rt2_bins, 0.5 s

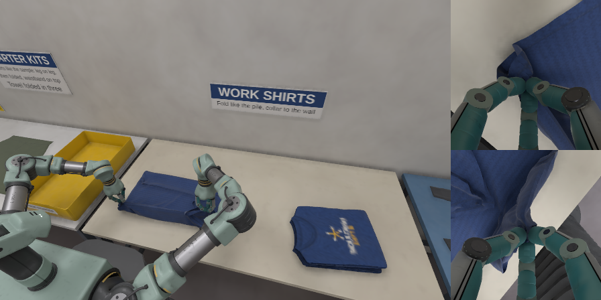R 478 -272 180, -14 0 -99, -99 0 14, 2, tips 0 -8 148, 8 6 149, -7 5 148. L 488 213 80, 4 0 -100, 100 0 4, 0, tips 0 8 148, 7 -5 148, -7 0 146. Base. Camera -67 -540 1045, 72 22 -66, 26 -97 -4

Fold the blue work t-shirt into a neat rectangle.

0 167 129 116 128 128 128 221 128 128 128 128 128 128 128 128 128 141 129 126 129 143 128 226 128 128 128 128 128 128 128 128 128 128 128 128
